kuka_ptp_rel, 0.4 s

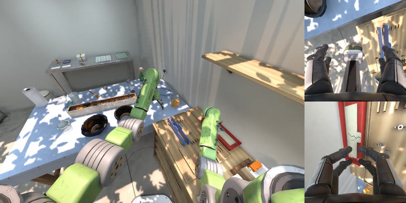R joints 25 7 33 68 126 98 13, 549 -524 147, 20 -54 -82, -29 77 -58, 14, tips 19 -14 146, 18 15 146, -18 15 146, -18 -15 147. L joints -23 67 -11 62 107 163 -140, 635 -38 293, 0 0 -100, 0 -100 0, 126, tips 18 74 147, 18 -74 147, -18 -74 147, -18 74 147. Torso joints 832. Base. Camera 117 -7 834, 73 -4 -69, -6 -100 0

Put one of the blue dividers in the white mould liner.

R: PTP_REL {A1 -5.53, A2 2.00, A3 4.27, A4 -3.72, A5 -2.43, A6 17.08, A7 -4.70}
R: GRIP(13.9)
L: PTP_REL {A1 -0.05, A2 -0.08, A3 0.05, A4 0.14, A5 -0.32, A6 0.32, A7 -0.26}
